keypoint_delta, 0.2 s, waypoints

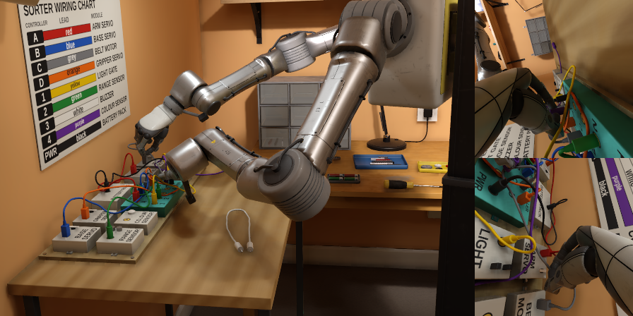R -281 460 1631, -37 87 34, -68 0 -73, 0, tips 19 45 122, 20 55 123, 7 48 68, -11 46 60. L -209 470 1455, -72 43 54, -57 6 -82, 0, tips 18 -41 121, 19 -62 124, 7 -49 68, -11 -46 60. Base. Camera 545, -1 28 96, 100 4 0

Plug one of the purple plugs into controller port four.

R499499499505501505498501499t505531481i506473479m500500500r500499501 L500500500498500496503500503t504469484i506529479m500501501r500500501 B500499500
